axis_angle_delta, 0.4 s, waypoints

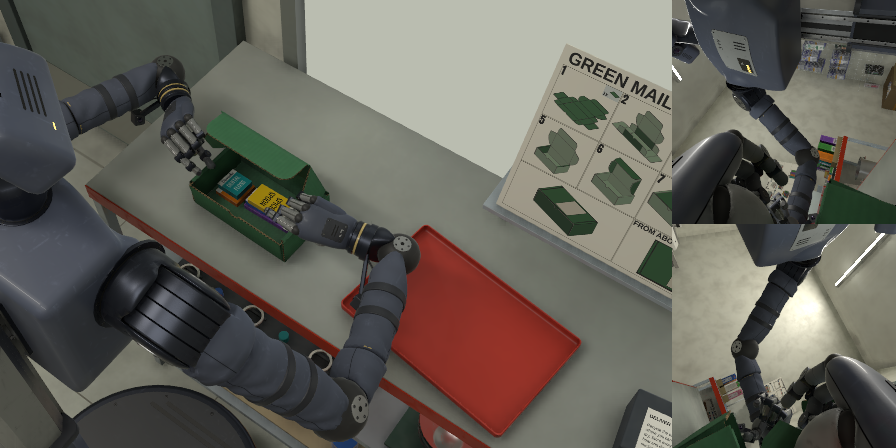R 428 -97 107, 12 89 -43, -54 43 72, 31, tips 15 15 125, 15 79 125, 6 43 74, -10 40 66, -21 40 60. L 436 100 98, -14 -88 -46, 76 20 -62, 28, tips 15 -17 125, 15 -76 126, 6 -44 74, -10 -40 66, -21 -39 60. Base. Camera -230 -676 1370, 46 32 -83, 58 -81 1

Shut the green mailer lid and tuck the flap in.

right position: -0.7 -5.5 1.0; rotation: -0.04 0.85 -0.52 6.2; gripper: 3.1; thumb: 0.0 0.0 0.0; index: 0.0 0.0 0.0; middle: 0.0 0.0 0.0; ring: 0.0 0.0 0.0; little: 0.0 0.0 0.0
left position: -0.3 5.1 0.9; rotation: 0.18 0.77 0.61 9.2; gripper: 2.8; index: 0.0 0.1 0.0; middle: 0.0 0.0 0.0; little: 0.0 0.0 -0.1
base: 0.0 0.0 0.0
